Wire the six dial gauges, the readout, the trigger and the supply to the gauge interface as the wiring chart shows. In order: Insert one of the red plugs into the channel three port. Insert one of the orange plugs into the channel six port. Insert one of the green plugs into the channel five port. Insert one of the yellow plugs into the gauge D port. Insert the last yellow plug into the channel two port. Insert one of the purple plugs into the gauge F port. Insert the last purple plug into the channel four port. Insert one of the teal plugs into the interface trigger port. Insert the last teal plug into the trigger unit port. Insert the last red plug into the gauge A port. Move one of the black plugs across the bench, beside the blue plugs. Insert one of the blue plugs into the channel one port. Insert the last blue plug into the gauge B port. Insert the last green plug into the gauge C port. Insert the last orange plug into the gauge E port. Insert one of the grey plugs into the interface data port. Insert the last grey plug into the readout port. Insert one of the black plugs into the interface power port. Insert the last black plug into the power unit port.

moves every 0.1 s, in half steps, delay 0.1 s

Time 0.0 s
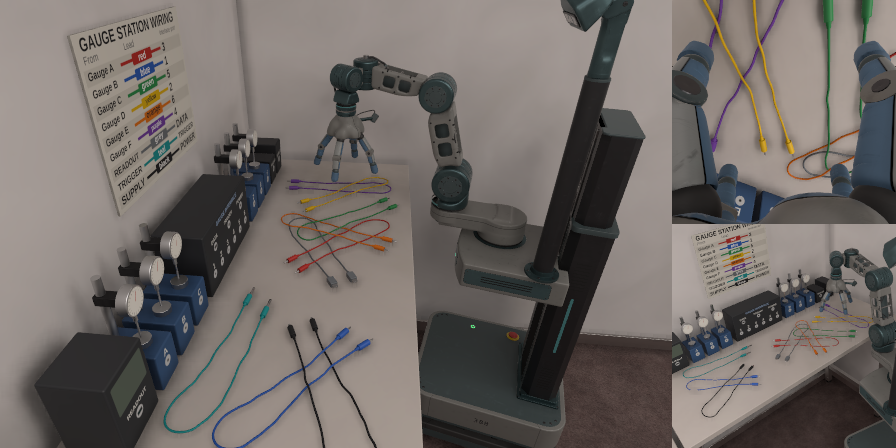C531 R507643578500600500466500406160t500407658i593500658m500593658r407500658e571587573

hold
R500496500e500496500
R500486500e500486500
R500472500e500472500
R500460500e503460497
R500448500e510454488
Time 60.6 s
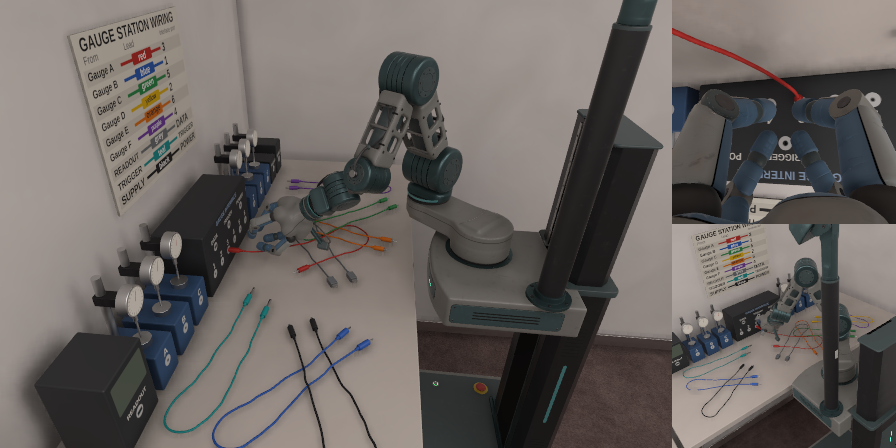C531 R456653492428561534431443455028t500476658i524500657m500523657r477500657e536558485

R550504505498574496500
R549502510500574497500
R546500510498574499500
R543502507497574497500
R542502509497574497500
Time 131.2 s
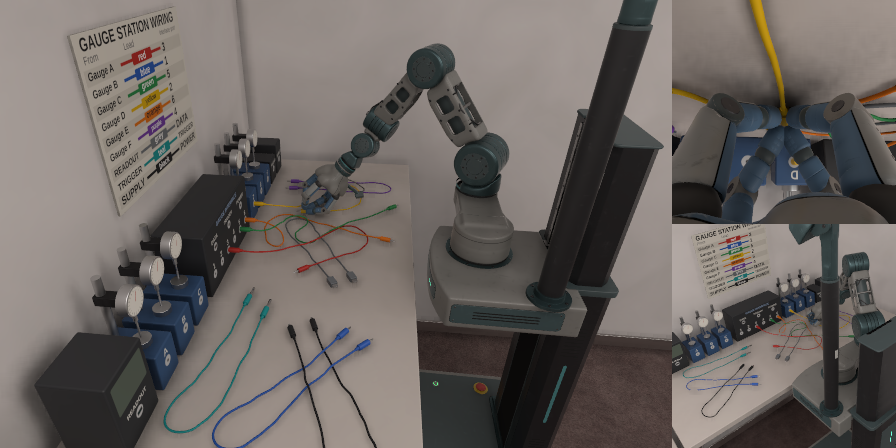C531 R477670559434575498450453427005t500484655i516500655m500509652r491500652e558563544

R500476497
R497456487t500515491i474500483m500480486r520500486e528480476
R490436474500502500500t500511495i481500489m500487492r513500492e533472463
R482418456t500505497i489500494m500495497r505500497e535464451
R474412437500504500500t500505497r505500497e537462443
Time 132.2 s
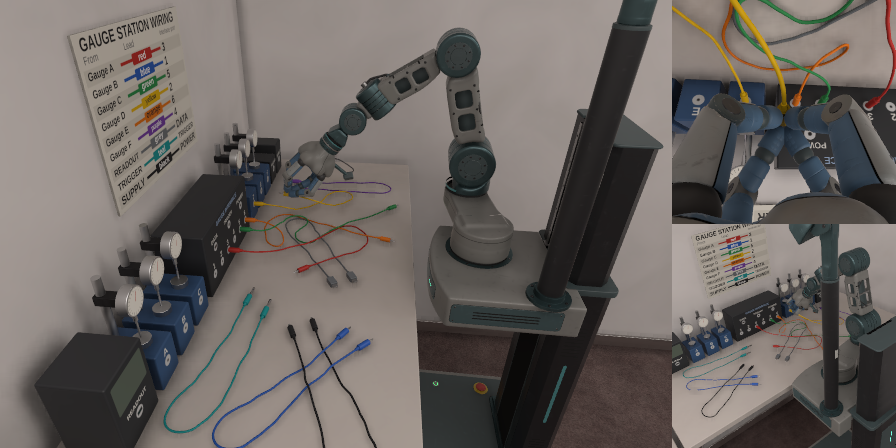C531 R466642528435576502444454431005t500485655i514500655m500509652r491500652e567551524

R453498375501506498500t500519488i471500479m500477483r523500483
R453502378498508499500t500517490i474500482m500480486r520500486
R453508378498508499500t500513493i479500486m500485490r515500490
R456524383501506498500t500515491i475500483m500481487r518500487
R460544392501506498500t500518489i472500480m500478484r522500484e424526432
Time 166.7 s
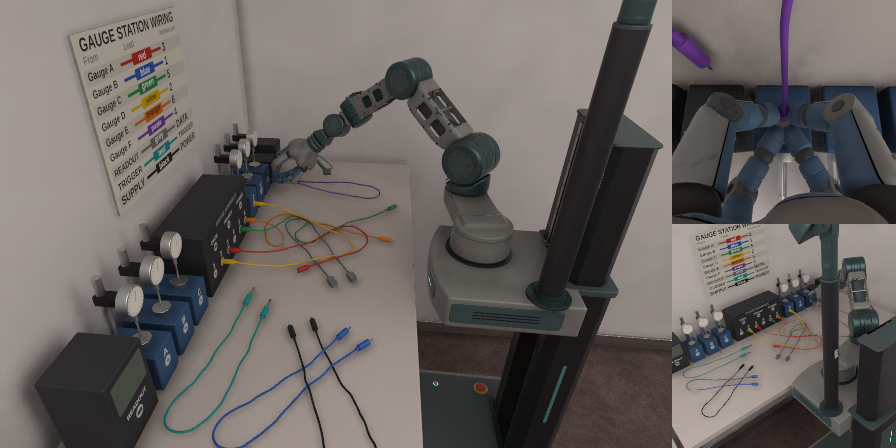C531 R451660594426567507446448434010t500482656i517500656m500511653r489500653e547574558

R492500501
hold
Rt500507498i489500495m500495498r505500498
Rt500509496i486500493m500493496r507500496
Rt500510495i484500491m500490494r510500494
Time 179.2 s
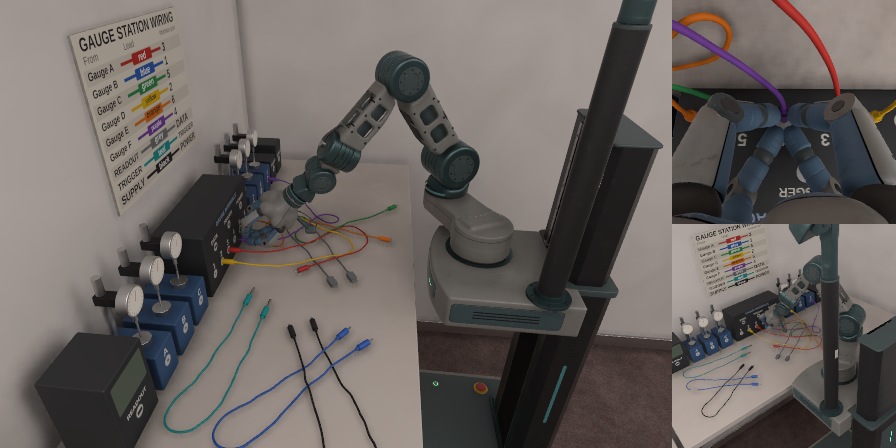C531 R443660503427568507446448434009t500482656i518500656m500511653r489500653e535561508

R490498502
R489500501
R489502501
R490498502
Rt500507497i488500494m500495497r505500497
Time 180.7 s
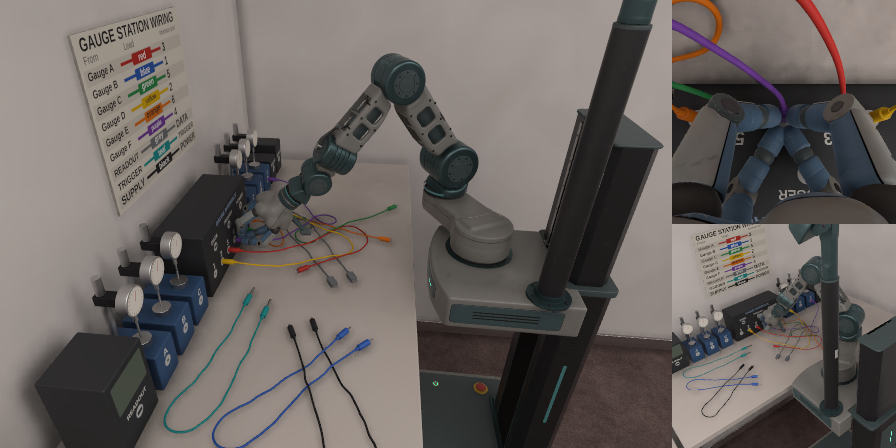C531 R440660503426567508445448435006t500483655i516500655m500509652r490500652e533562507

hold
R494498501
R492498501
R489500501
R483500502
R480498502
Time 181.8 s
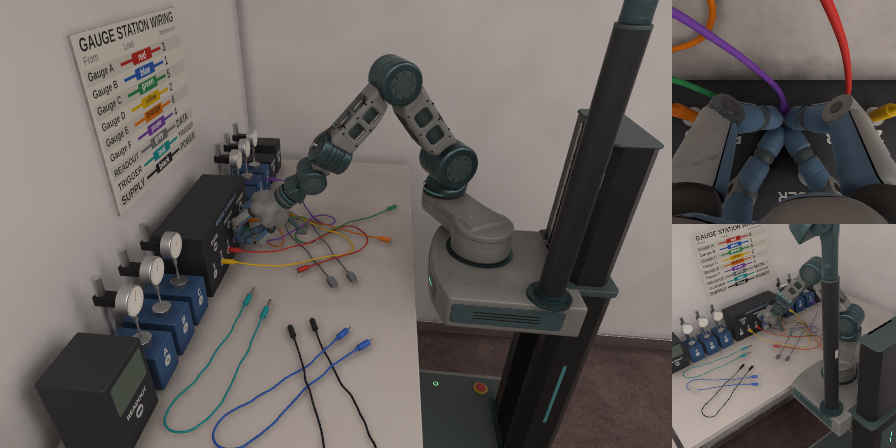C531 R437660504427568508445448435004t500485654i514500655m500509652r490500652e531562507

hold
R489502501t500510495i482500490m500488493r512500493
R492500501t500502499i493500496m500499499r501500499
R496500502t500493502i506500501m500512504r489500504
R502500501t500489503i511500503m500516505r485500505
R507496501t500488503i513500503r486500505
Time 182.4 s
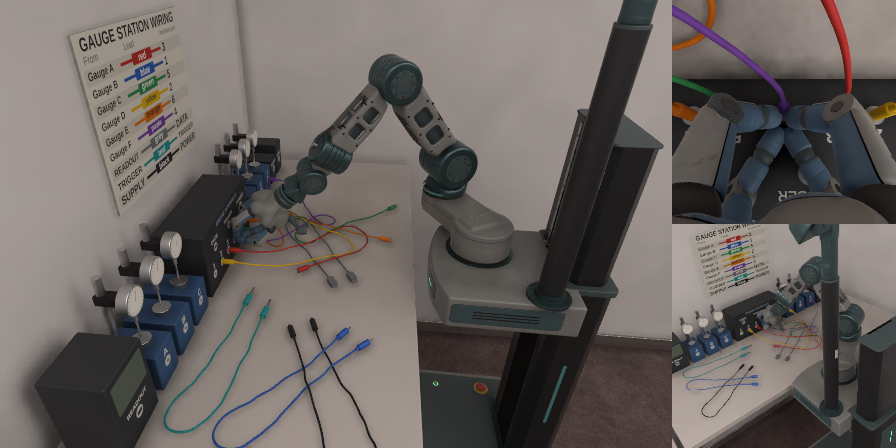C531 R437659504426567508445448435010t500483655i516500655m500512653r488500653e532562508

R511490499t500491502i512500503m500514505r486500505
R522478495500502500500t500498500i505500501m500512504r487500504
R534470487498506499500t500501500i500500501m500511503r489500503
R551474464498512493500t500502500i498500500m500503501r497500501
R560482443499520486500m500498500r502500500
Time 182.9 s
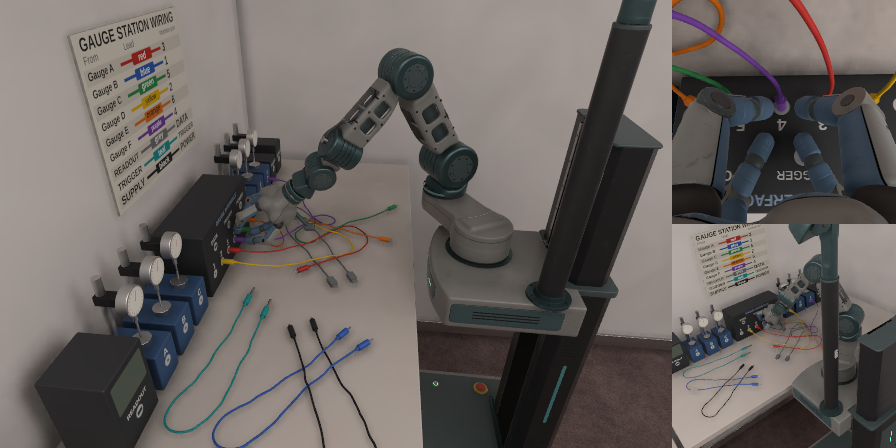C531 R446654500428569510442448438037t500474658i527500658m500530658r470500658e539557506

R557492425497532482500m500496499r504500499
R549500419495542481500e494508435
R531504425494554482500
R514504439494562485500
R499502448493566486500
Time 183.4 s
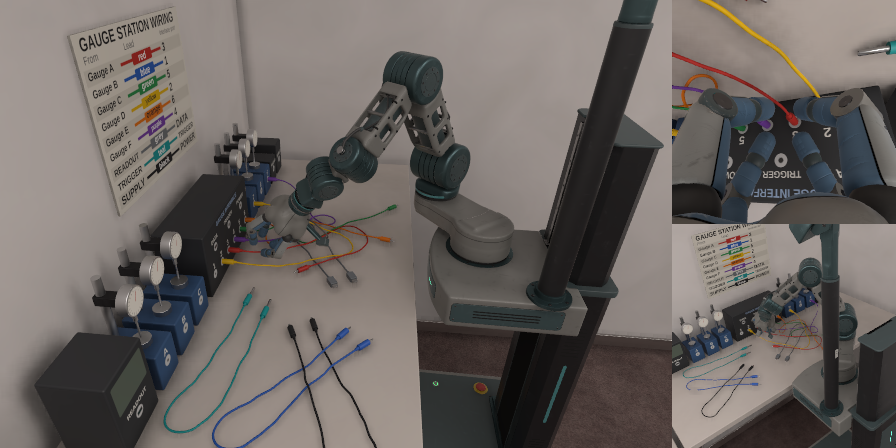C531 R457654484445579529418456465032t500474658i526500658m500526657r474500658e539558494

R496502452493570489500
R494502454492570491500
R490504450491570492500
R484508450488570493500
R478514448487568494500
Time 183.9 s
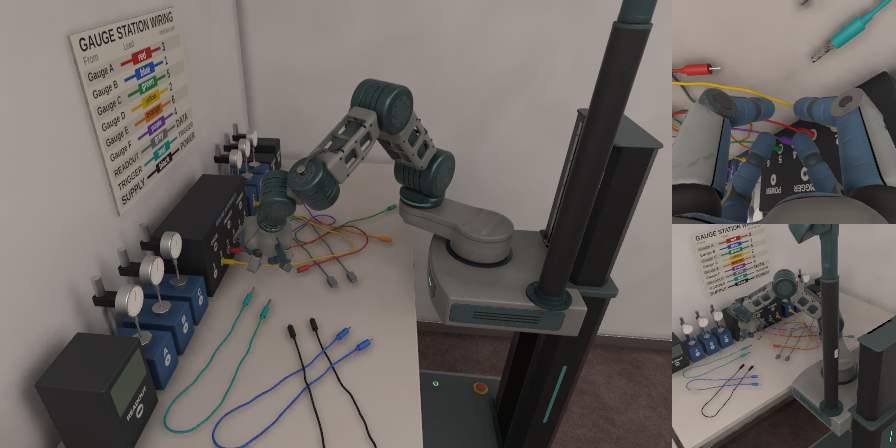C531 R455655470482586547412464531032t500474658i526500658m500526657r474500658e518569470

R472520446484566497500
R468524445483562499500
R473528454487550500500
R480528468490538500500
R490522484493522502500
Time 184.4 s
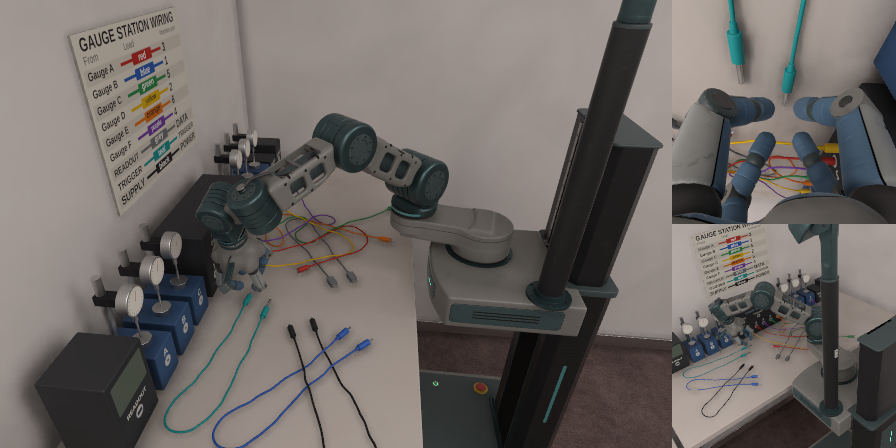C531 R450661457505592539437472572032t500474658i526500658m500526657r474500658e504579458

R495514496
R500508500
R498502499
R498500499500500500500
hold
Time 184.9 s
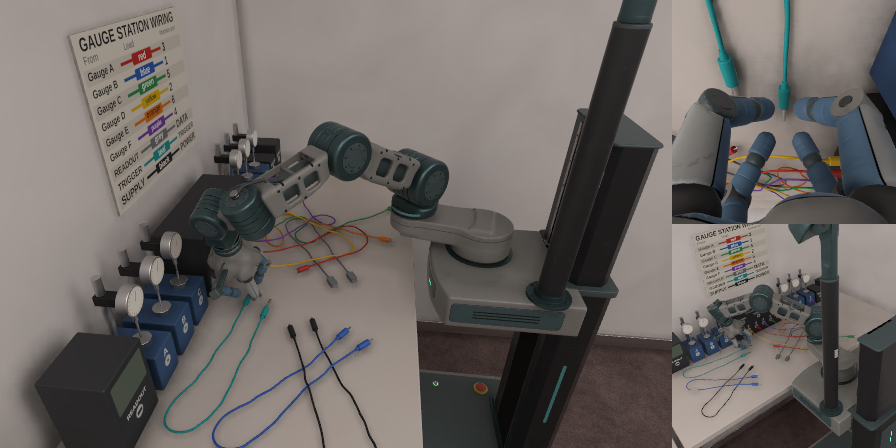C531 R449663456507593537442473577032t500474658i526500658m500526657r474500658e501583458

hold
R500510500t500501500i498500500m500499500r501500500
R500520500500502500500t500505498i492500497m500493497r507500497
R500530500500504500500t500501500i499500500m500499500r501500500
R500534500500504500500t500506498i491500497m500492497r509500497
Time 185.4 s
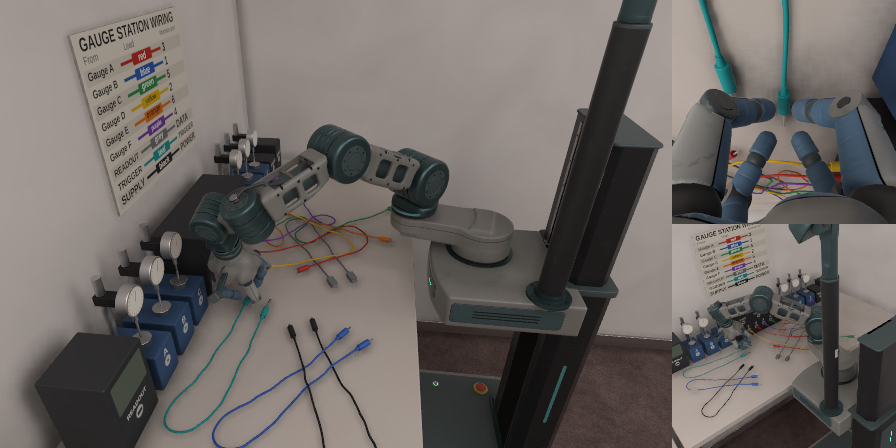C531 R449667456508593537443473578026t500477657i522500656m500522656r478500656e501586458

R502526501t500499501i502500501m500502501r498500501
R500514500500502500500r498500501
Ri505500502
Rt500495502i506500502
Rt500494503i507500503
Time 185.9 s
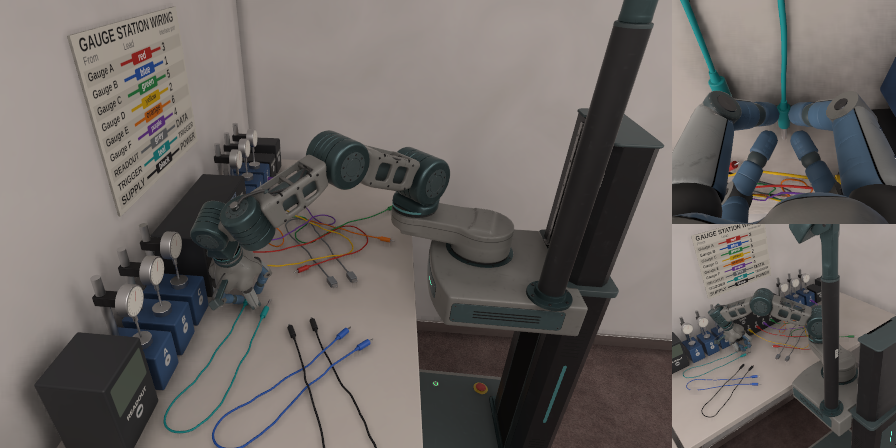C531 R449670456508593537445474579024t500480656i519500656m500524657r476500657e500588458

Rt500493503i508500503
Rt500494503i506500503m500495501r505500501
Rt500495502i505500502m500489500r511500500
Rt500497502i503500502m500494500r506500500
Rt500501500i496500499m500497497r504500497
Rt500505498i490500496m500493494r507500494
Rt500508496i486500493m500489492r511500491
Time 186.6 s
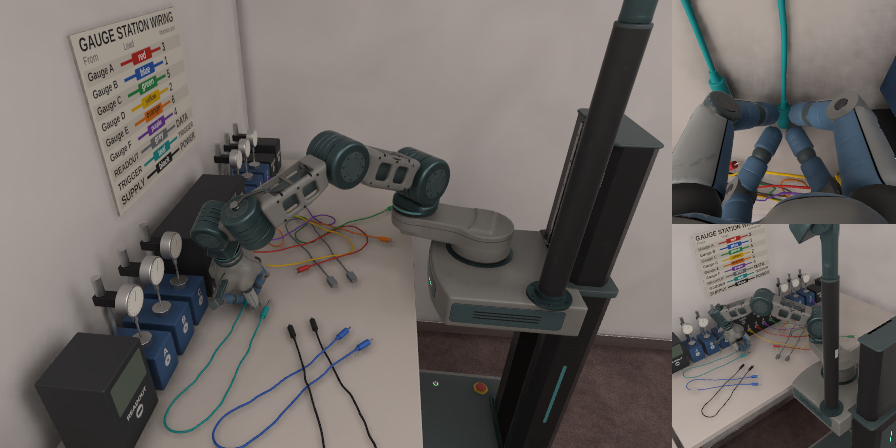C531 R449670455508593537445474579016t500481656i519500656m500516656r484500656e500588458

Rr510500494
Rt500507498i488500495m500494497r506500497
R501506506t500502500i495500498m500501501r499500501
Rt500500501i498500500m500505503r496500503
hold
hold
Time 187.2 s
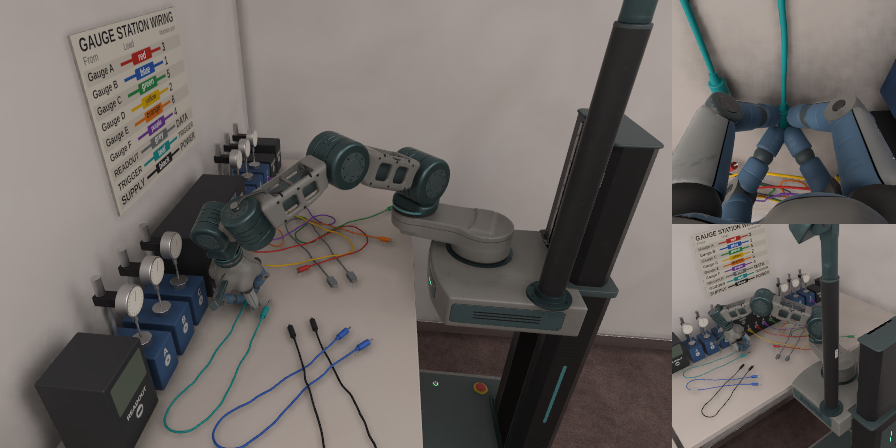C531 R449670455508593537445474579011t500482655i517500655m500512653r488500653e500588458

Rm500501500r499500500
hold
R503504505e500506500
R508502506e505504504
R522500511e517504514
R535500514e529500524
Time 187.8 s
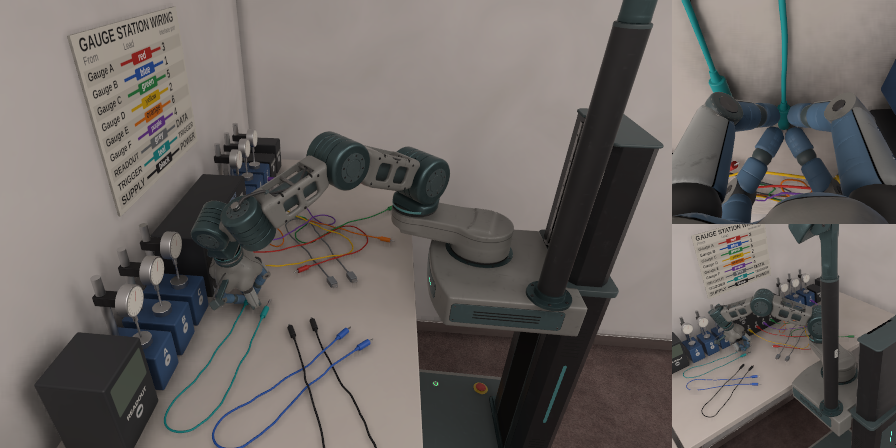C531 R449670456508593537445473579014t500482656i518500656m500515654r486500654e501589459

R543500514500500500500
R541500513
R535500511t500502499i496500498m500499500
R526500509
R515500504
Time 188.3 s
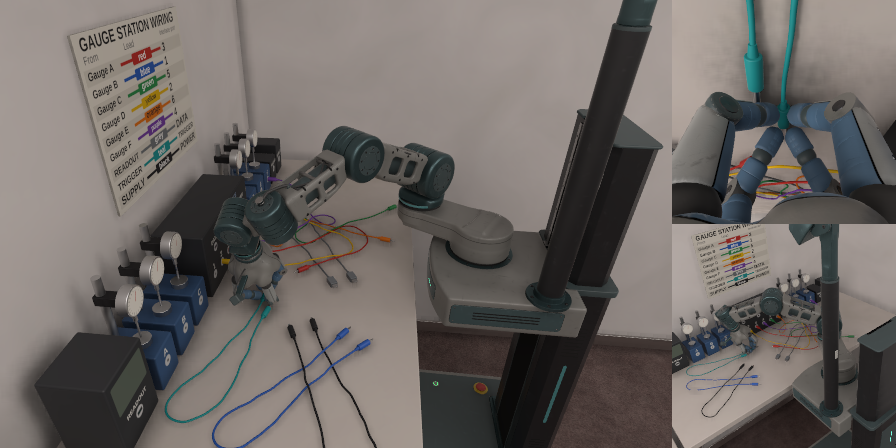C531 R459670459508593537445473579014t500481656i518500656m500515654r486500654e509588465

Rt500503499i495500498r501500500
Ri494500498m500498499r502500499
Rt500504499i493500497m500497499r503500499
Rt500505498i492500496m500496498r504500498
Rm500497499
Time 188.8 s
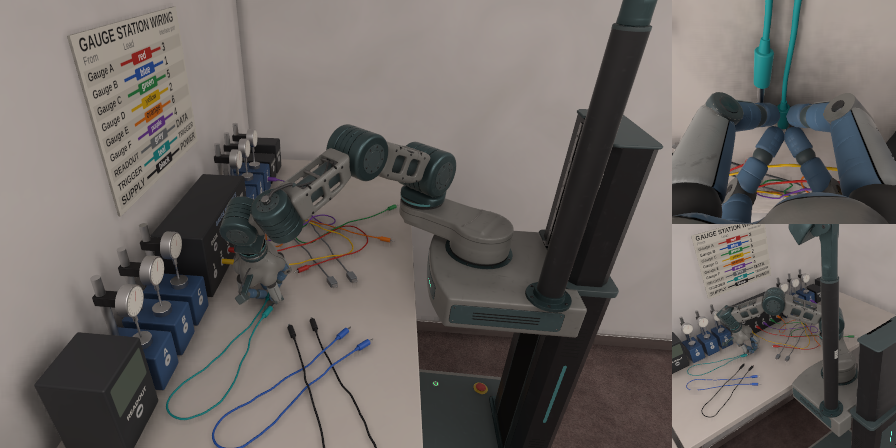C531 R461670460508593537445473579012t500482656i517500656m500513654r487500654e510588467

Rt500502499i497500498m500502500r498500500
Rt500495501i505500502m500509503r491500503
Rt500491502i511500503m500514504r486500504
Rt500490502i512500503
Rt500492502i511500503r492500502
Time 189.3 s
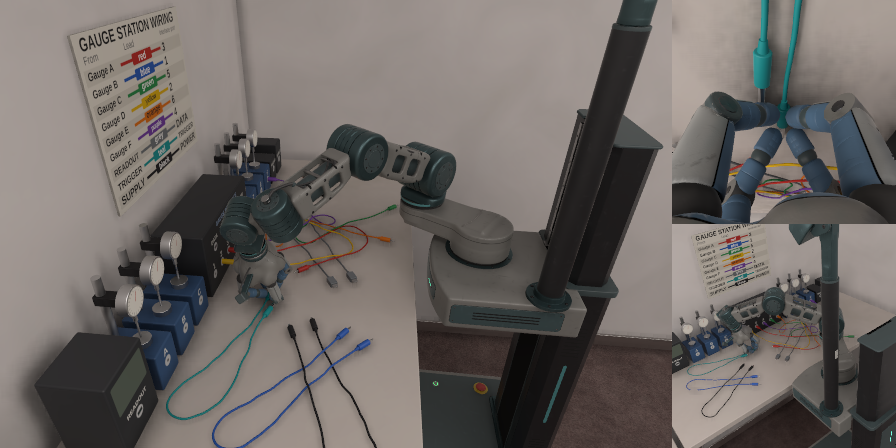C531 R461670460508593537445473579024t500478656i520500656m500521656r479500656e510587467

R500502500t500493502
Rt500494502i506500502
Rt500494502i506500502
R500502500t500494502
R500500500t500494502i506500502
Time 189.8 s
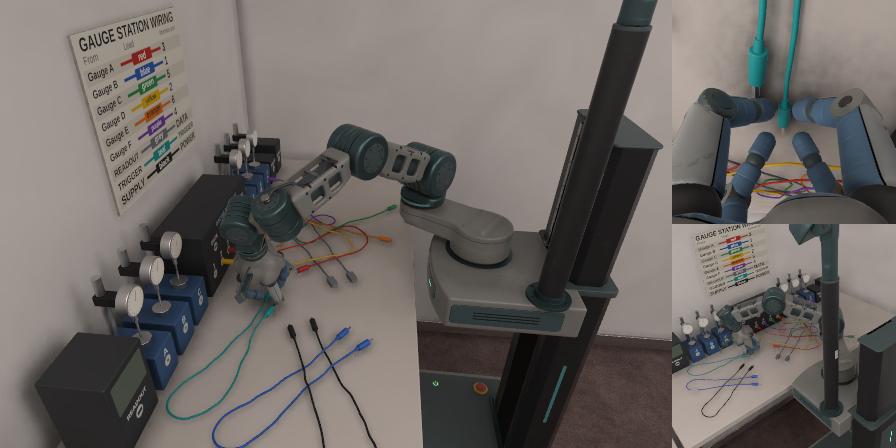C531 R461669460508593537445474579032t500475657i525500657m500526657r474500657e510587467

R500490500t500494502
R500480500503500500500
R498474496513500497500t500501500i499500500
R498474493522500495500t500504499i497500499
R496484489531500494500
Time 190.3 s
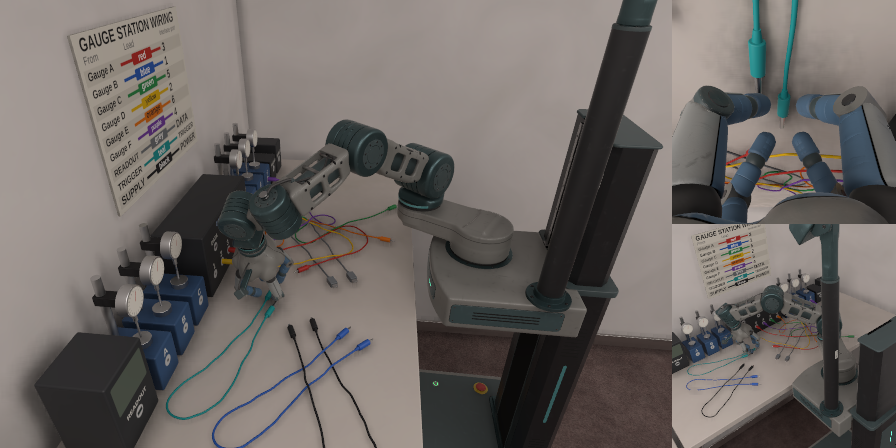C531 R461665460509591541444470578037t500470658i529500658m500526657r474500657e507583459

R498492490535500492500t500503499
R499498492535500492500
R502500491529498493500i499500500
R505500497519498495500
R504500501511500499500
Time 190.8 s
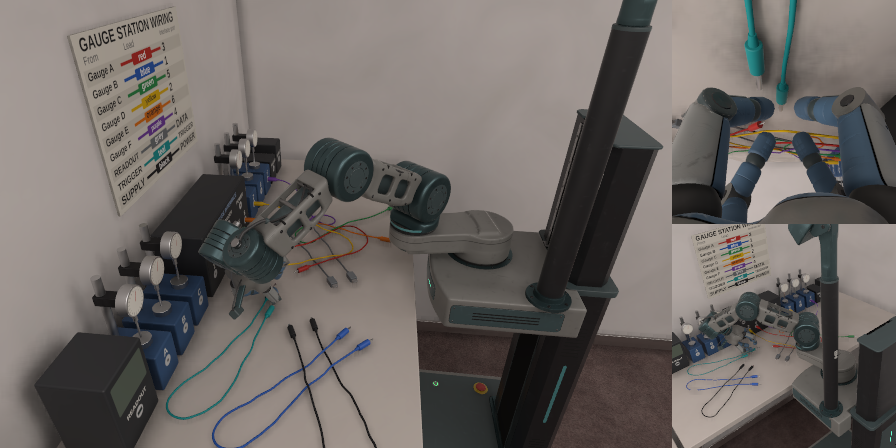C531 R460663458514577562442456568033t500474657i527500658m500526657r474500657e501585438

hold
hold
hold
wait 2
R501500498
hold
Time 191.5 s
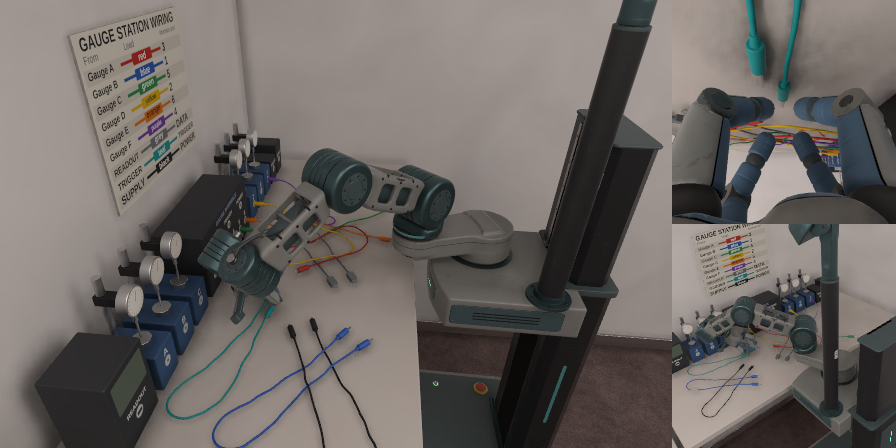C531 R460663458514574565442453566033t500474657i526500658m500526657r474500657e500587433

R500500497
hold
hold
R500510503500504500500t500503500i497500500m500498500r502500500
R500520503500506500500t500504499i493500498m500494498r506500498e493506499
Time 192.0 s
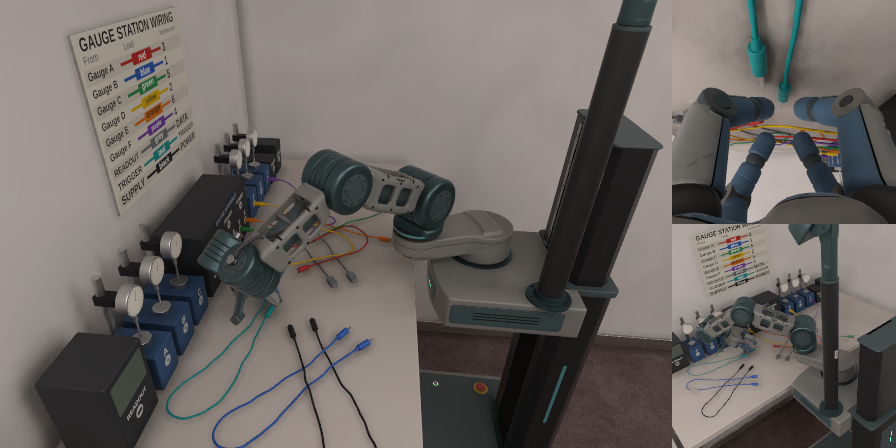C531 R460663458514574565442452566033t500474657i526500658m500526657r474500657e500588433

R500530503500508500500t500502500i498500500m500498500r502500500e490508497
R500532503500510500500t500506498i491500497m500491497r509500497e488512495
R499524502t500499501i502500501m500501501r499500501e491510495
R497514500i502500501e495500496
Rt500493503i505500502
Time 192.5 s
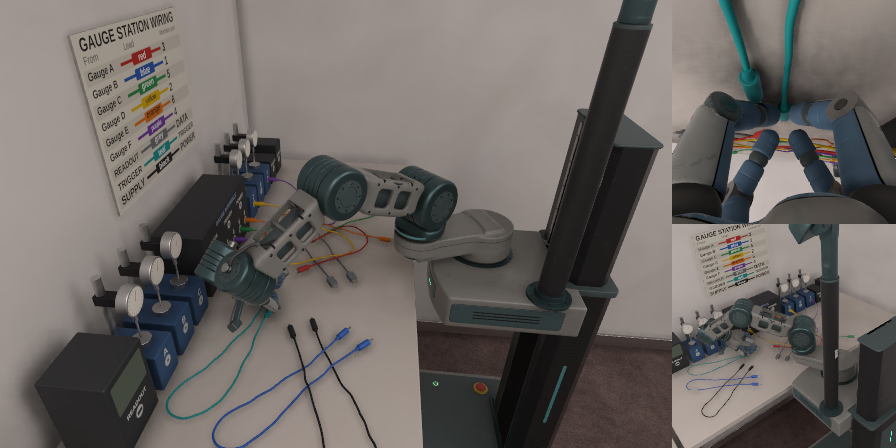C531 R461669458519574564447453570018t500483655i520500656m500520656r480500656e498590432

R498510499t500491503
Rt500490504i505500502
Rt500489504
Rt500488504i506500502
Rt500487504i507500502
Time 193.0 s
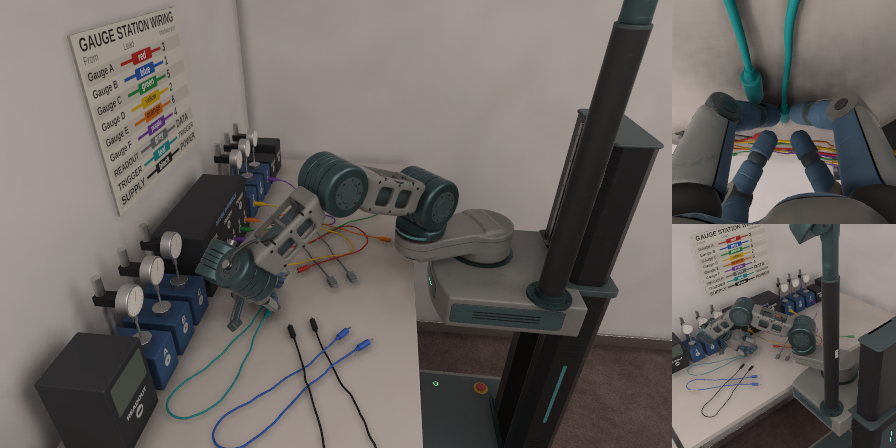C531 R461669458519575564447453571022t500482655i521500656m500523657r477500657e498589433

R498510499t500497504i504500502m500495500r505500500
Rt500498502i499500500m500497499r503500499
Rt500502499i492500497m500491496r509500496
Rt500506496i485500493m500486492r514500492
Rt500507496i483500492m500484492r516500492
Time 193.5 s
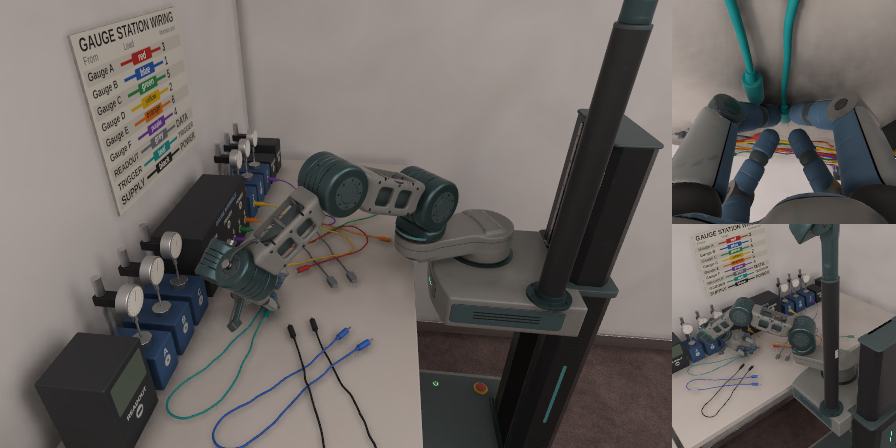C531 R460669458518575563446454570013t500484655i519500656m500517655r483500655e498589432

hold
R499506502m500493497r507500497
hold
hold
hold
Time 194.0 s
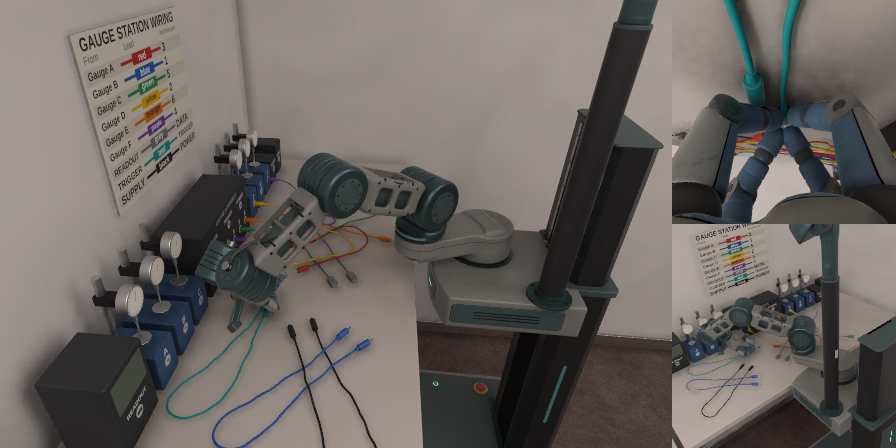C531 R460669458518575564446453570004t500486654i518500655m500510652r489500652e498589432

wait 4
R499504502
R500500503t500509496i479500489m500488493r513500493
R500490503t500510495i478500488m500486492r514500492
R499476504i477500487m500486491r514500491
R498460509500490500500t500506497i486500493m500493496r507500496
